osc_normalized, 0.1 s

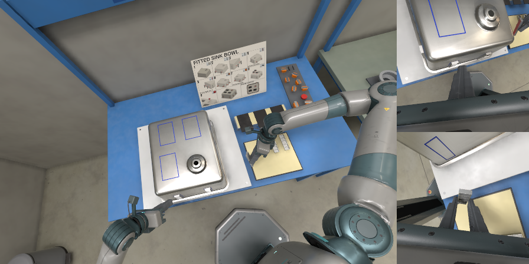R 390 -307 90, -6 37 -93, 50 -79 -35, 25. L 491 111 207, 8 -49 -87, -60 -72 35, 0. Base. Camera 311 -39 1018, 37 -17 -91, -67 -73 -13

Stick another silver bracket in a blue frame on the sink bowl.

[0.052, 0.083, 0.018, 0.020, -0.137, 0.097, 1.00, 0.000, 0.000, 0.000, 0.000, 0.000, 0.000, 1.00, 0.000, 0.000, 0.000]
